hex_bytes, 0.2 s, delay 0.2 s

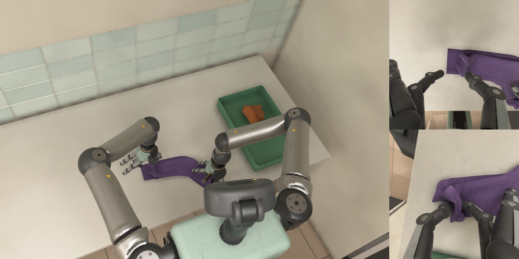R 259 1544 725, 0 100 -1, -80 0 60, 1, tips 0 -7 144, 23 96 135, 0 12 145, -23 95 135. L -39 1482 759, 0 100 0, 94 0 34, 40, tips 0 30 145, 23 -102 129, 0 -28 146, -23 -103 129. Base. Camera 2364, 10 84 54, 99 -11 0

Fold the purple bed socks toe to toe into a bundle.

80E8E86C88008057B1FFF8008008008007F18098008008008007CF8227E66787BC80080D800AF3800800800800800800800800800800800800800800800
